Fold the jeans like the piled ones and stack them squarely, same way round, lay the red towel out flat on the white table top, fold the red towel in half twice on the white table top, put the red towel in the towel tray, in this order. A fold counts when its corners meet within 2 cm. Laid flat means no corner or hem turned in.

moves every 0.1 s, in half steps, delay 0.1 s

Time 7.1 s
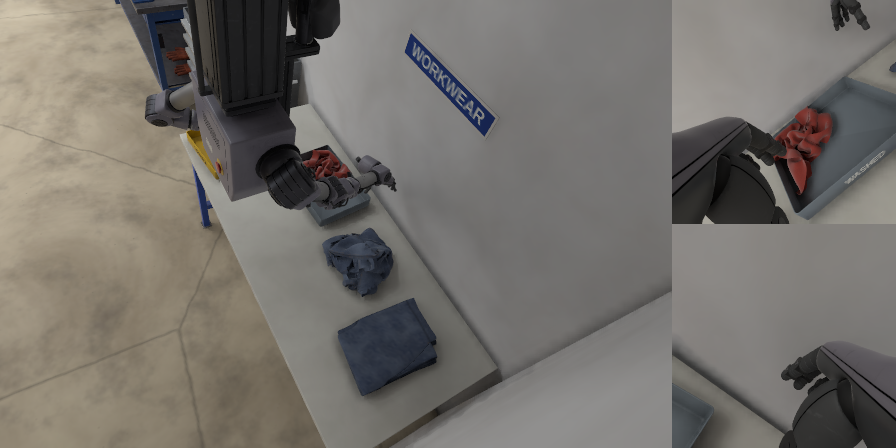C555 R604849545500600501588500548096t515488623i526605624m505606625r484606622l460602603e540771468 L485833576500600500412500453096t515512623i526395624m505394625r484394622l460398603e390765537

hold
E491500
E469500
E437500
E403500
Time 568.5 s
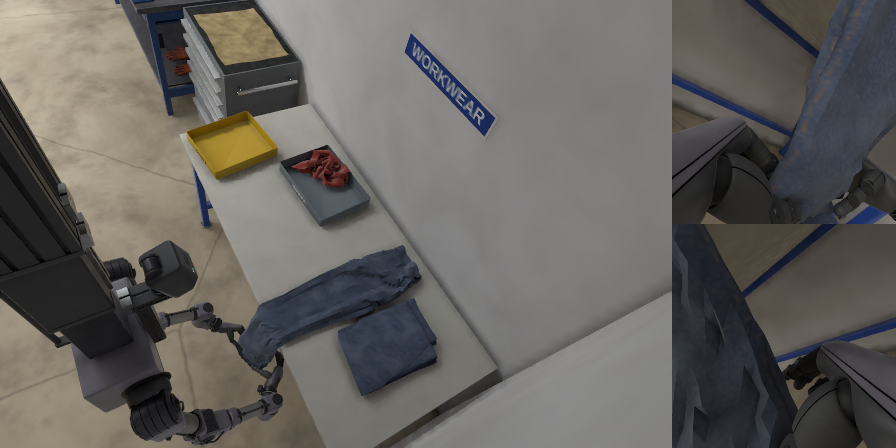C555 R496968388445534576581500558096t515488623i526605624m505606625r484606621l460602603e451898308 L472966399550535421417495445000t515466625i521450625m505451626r489452622l464414610e370900394

R488502521
hold
hold
hold
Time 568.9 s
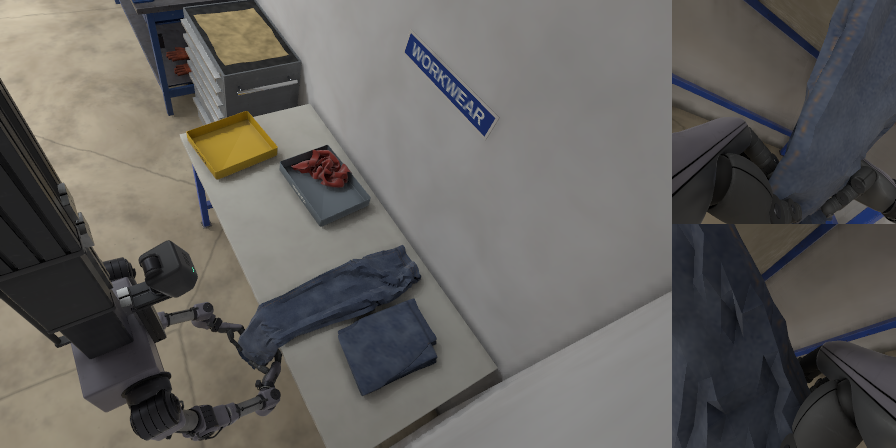C555 R494968392445534576581500558096t515488623i526605624m505606625r484606621l460602603e449898311 L471966399550535421417495445000t515466625i521450625m505451626r489452622l464414610e370900394

hold
hold
hold
hold
R497500498t500507502i500498501m500498500r500497500l500498501
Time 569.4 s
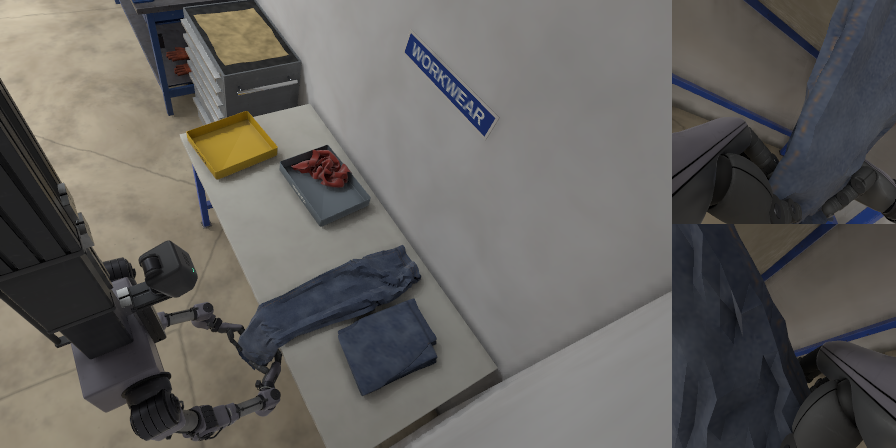C555 R494968392445534576581500558096t515488623i526605624m505606625r484606621l460602603e449898311 L472966399550535421417495445000t515466625i521450625m505451626r489452622l464414610e370900394

R491500495t500511502i499495501m500494500r501494500l501496502
R491500492t500513501i499492501m500491500r501491500l501494503
R491500492t500512500i499491500m500490500r501490500l502493503
R492500493t500510500i499490500m500490500r501490500
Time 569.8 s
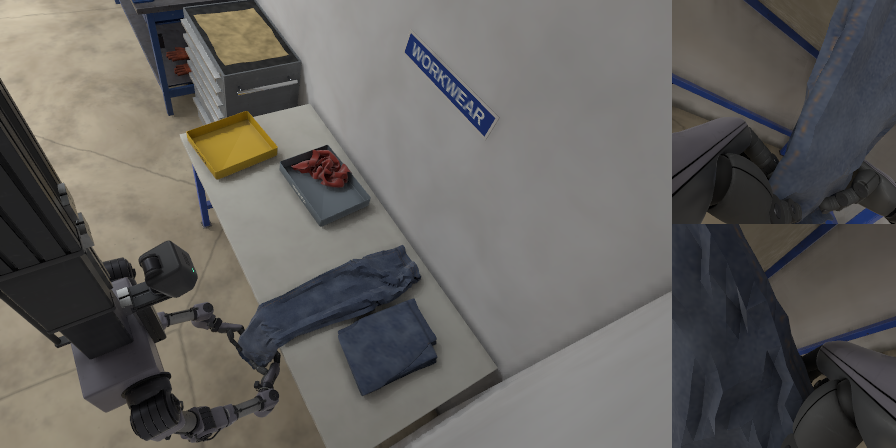C555 R493968391445534576581500558083t515500625i525598626m505598625r485598621l461597605e448898310 L471966399550535421417495445000t515466625i521450625m505451626r489452622l464414610e370900394

R490500494t500510500i499490500m500489500r501490500l501495502
R490498494t500510500i499490500m500489500r501489500l501495503
R490498494t500511500i499490500m500489500r501489500l502492502
R492498493499502502500t500511500i499489500m500489500r501489500l502490501
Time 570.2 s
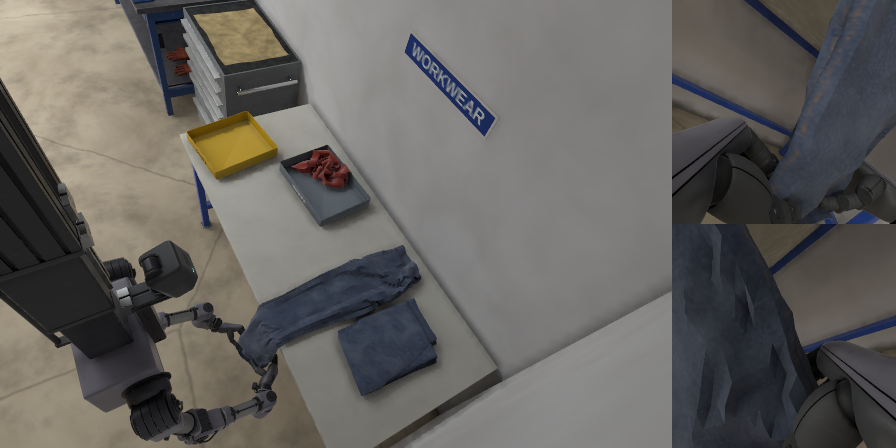C555 R491968389445534576581500558058t515512625i524585626m505585625r486585621l463591608e445899309 L471966399550535421417495445000t515466625i521450625m505451626r489452622l464414610e370900394

R493500492t500509500i499489500m500489500r501490500l502491500
R493500492499502502500t500508500i499489500m500489500r501489500l502493499
R493498492499502502500t500504499i500496499m500498500r501494500l502493499
R493498492499504502500t502519495i499489498m500495499r501494500l502491500
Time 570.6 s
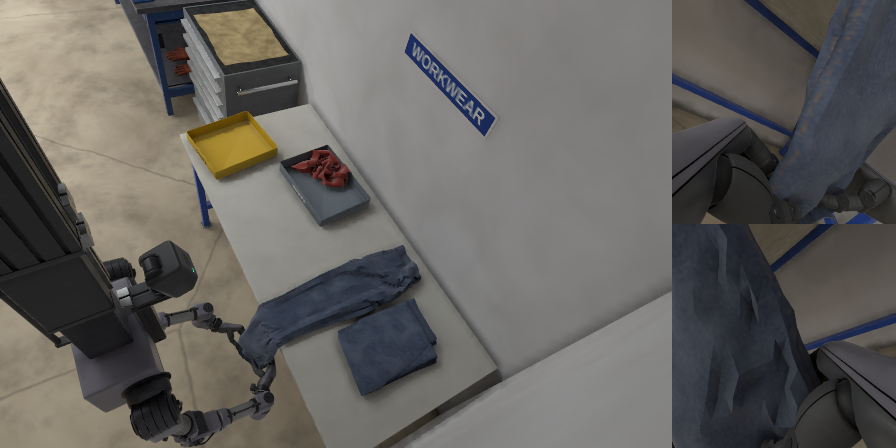C555 R490968388446534577582502557033t515523625i523571626m505571625r487571622l465578609e442900307 L472966399550535421417495445000t515466625i521450625m505451626r489452622l464414610e370900394

R494498490499504502500t503532488i499483495m500491497r500495500l502490500
R492500489499504502500t503531487i499482495m500490497
R494500490499504502500t502516493i499490497m500492498r500496500l501493500
R493500492498504503500t501504499i500494499m500497500r500496500l501495500
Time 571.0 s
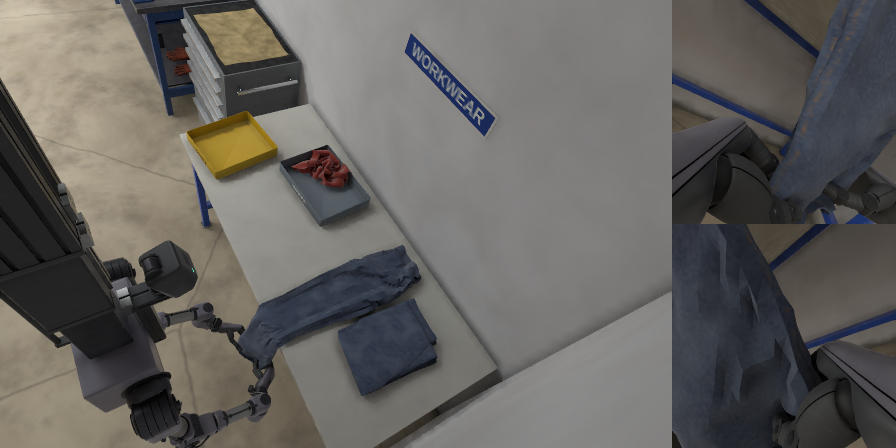C555 R489967386448534578584503555002t516546618i522560623m505564623r488565622l468567609e438900305 L472966399550535421417495445000t515466625i521450625m505451626r489452622l464414610e370900394

R491498491t500498502i500497500m500499501r500496500l501495500 L500500500
R493498492499502502500t499496503i500498500r500496500l501496500
R493500492499504502500t499494503i500499500m500499501r500497500
R496500495t500494503i500500501r500497500l500498500
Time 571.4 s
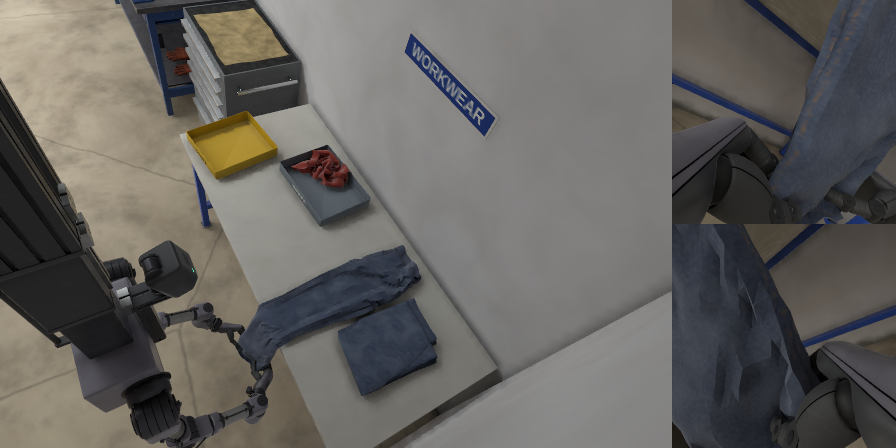C555 R487967384449534579585505553005t516542621i522560624m505562624r488561622l469561609e435900303 L472966399550535421417495445000t515466625i521450625m505451626r489452622l464414610e370900394

Rt500495502l500498500
Rt500496501r500498500
R500500500r500498500l500498500
hold
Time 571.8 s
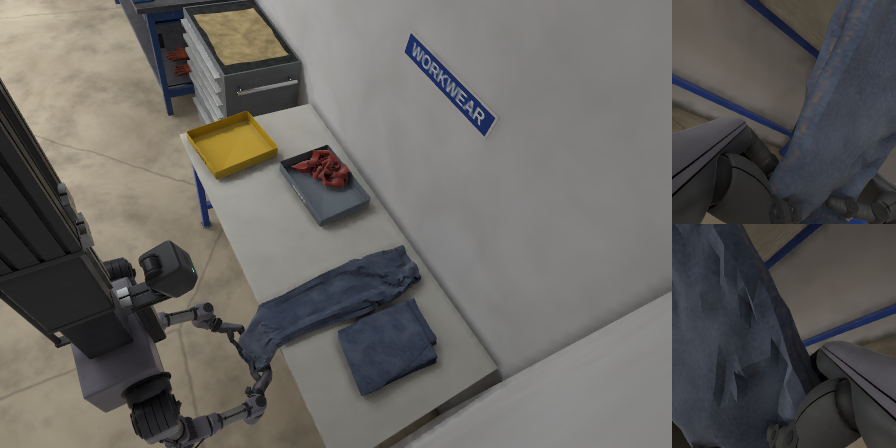C555 R487967384449534579585505552011t516536623i522561625m505562625r488558622l469559609e434901302 L472966399550535421417495445000t515466625i521450625m505451626r489452622l464414610e370900394

Rt500498500
Rt500498501i500501501
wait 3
Rt500501500i500499499r500499500l500499500
hold
R499500497
R498500495500502500500
R496498491500504500500
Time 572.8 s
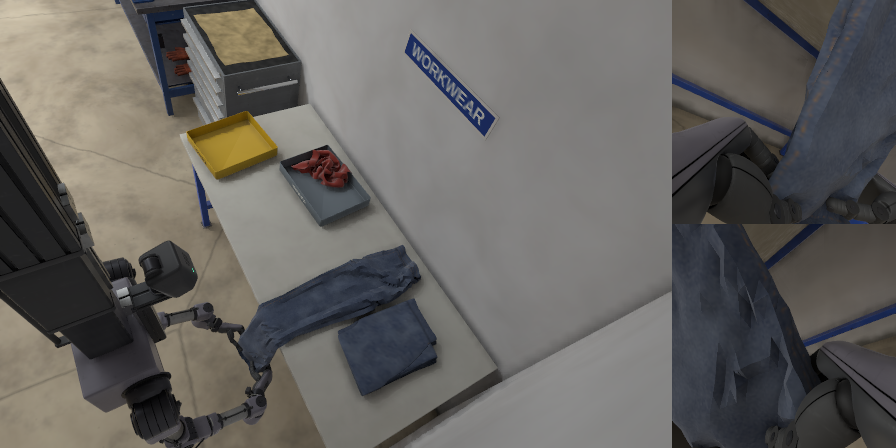C555 R487967384449534579585505552013t515534624i522561625m505562625r488556622l470557609e434901302 L472966399550535421417495445000t515466625i521450625m505451626r489452622l464414610e370900394

R496498491500504500500
R497500489500504500500t500499500
R499500490500506500500
R499500490
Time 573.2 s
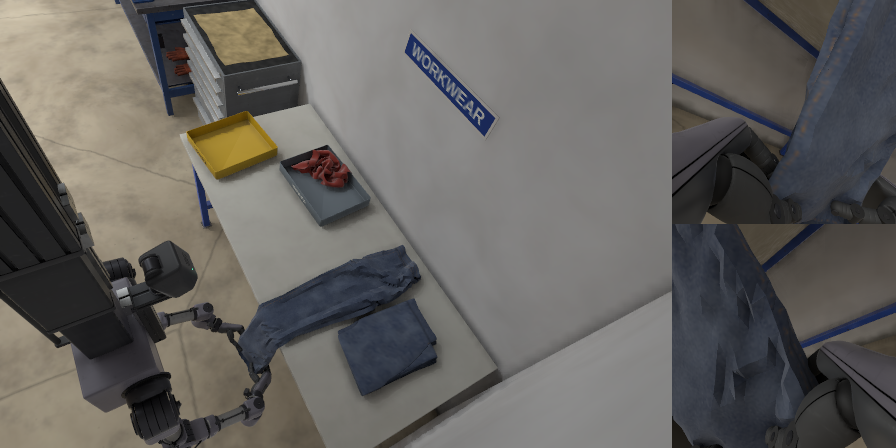C555 R486967382451534581587505550013t515534624i522561625m505562625r488556622l470557609e432901300 L471966399550535421417495445000t515466625i521450625m505451626r489452622l464414610e370900394

hold
hold
hold
Rt500503499i500499500m500499500
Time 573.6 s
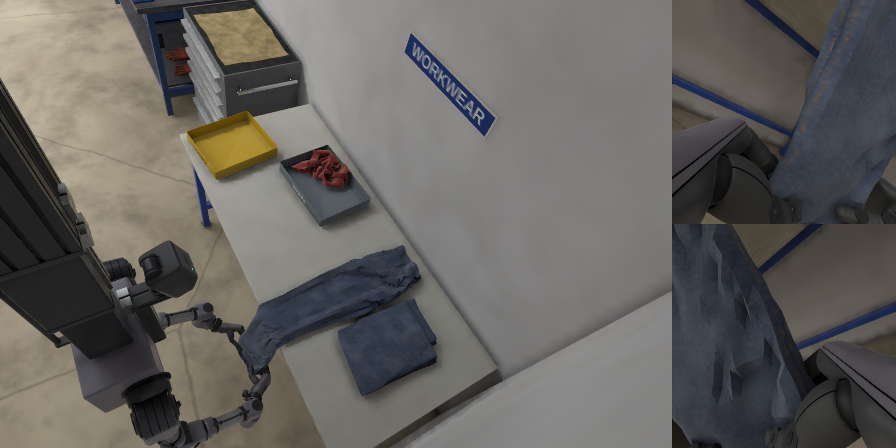C555 R486967381453534581587505548014t515533624i522561625m505562625r488556622l470557609e431901299 L472966399550535421417495445000t515466625i521450625m505451626r489452622l464414610e370900394

Rt501514496i499493498m500496499
Rt502525490i499487496m500493498
Rt504530485i499484494m500491497
Rt504527486i499485494
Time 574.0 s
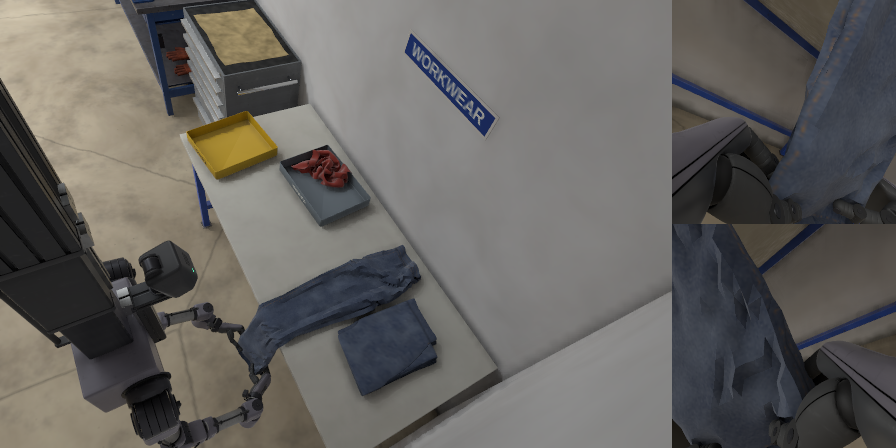C555 R486967381453534581587505548002t515541622i521558624m505559624r488556622l470557609e431901299 L472966399550535421417495445000t515466625i521450625m505451626r489452622l464414610e370900394

Ri499484493m500492497r500499500l500499500
Rt504527486i499483493r500498500l500498500
Rm500491497
Rt504527486i499482493r500498500
Rt504528485l500499500
Ri498481492m500490496l500499500
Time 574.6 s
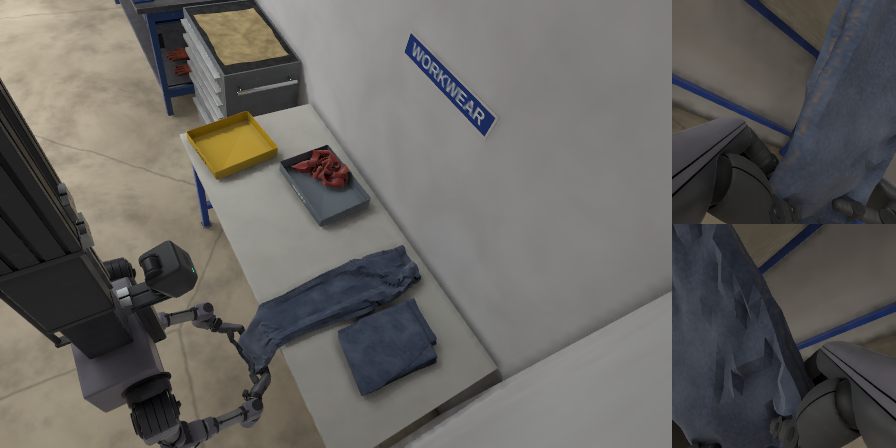C555 R486967381453534581587505548001t515542622i521558625m505558625r489553622l470555609e431901299 L472966399550535421417495445000t515466625i521450625m505451626r489452622l464414610e370900394

Rr500499500l500498500
hold
Rr500499500
Rt504529485
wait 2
Ri498480492r500499500
R497498498 L498498499
R484484491501502507500m500489495 L485486494493502505500
R469468485502502517500t504530484l500499500 L470470488484502507500
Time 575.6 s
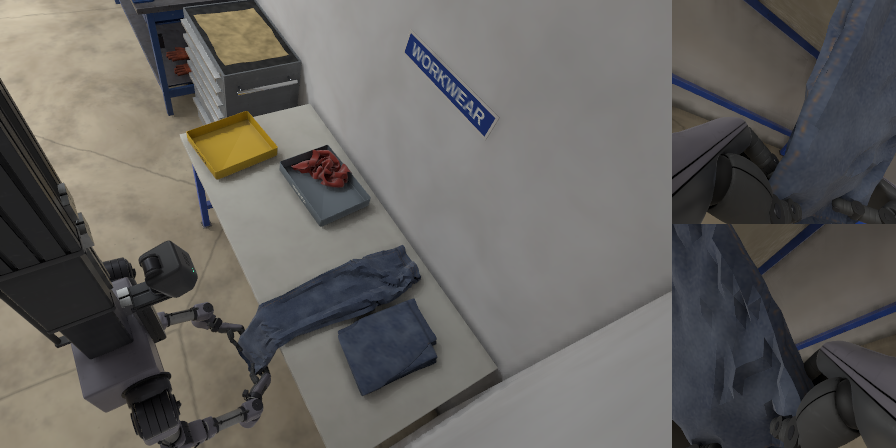C555 R486966380453534581587506548001t515542623i521558625m505558625r489552622l471553609e429900298 L471965399550535420416494445000t515466625i521451625m505451626r489452622l464414610e368900393

R456460480501502523500 L460460482481504510500
R456458480501502523500r500499500 L458458481479504509500
R460456482502504522500i498480491 L462458486479504509500
R461454480503502523500 L462456486479504509500
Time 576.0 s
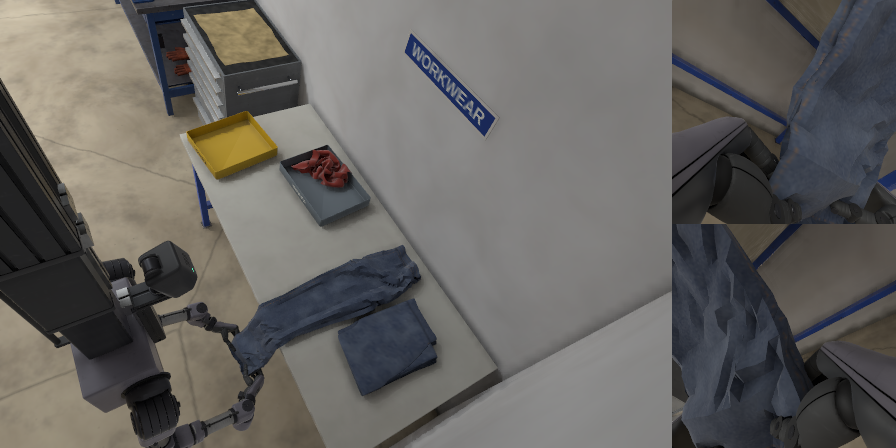C555 R478959377450527582587518547000t515542623i521558625m505558625r489552622l471552609e420900294 L464958395546528416416483449000t514466625i521451625m505451626r489452622l464414610e362899389

R459456479503502523500 L462458486481504510500
R461456480502502522500 L463456484481502510500
R468450484498502520500 L468450487482502511500
R476444489495500518500 L475444491486500513500
